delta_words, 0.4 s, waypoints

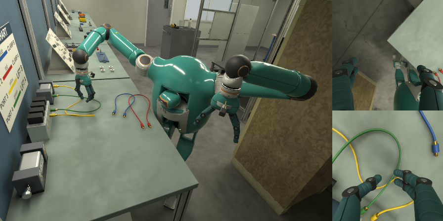R -394 545 907, -1 100 -1, 94 0 -35, 26, tips 0 -22 146, 12 21 146, -12 21 147. L 229 385 516, 0 100 0, -90 0 43, 126, tips 0 75 145, 12 -74 147, -12 -74 147. Base. Camera 629, 7 53 84, 99 -12 0

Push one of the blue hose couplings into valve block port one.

R right 63 down 8 away 49 ccw 21 open 1t500500500i500500500m500500500 L right 0 B500500500
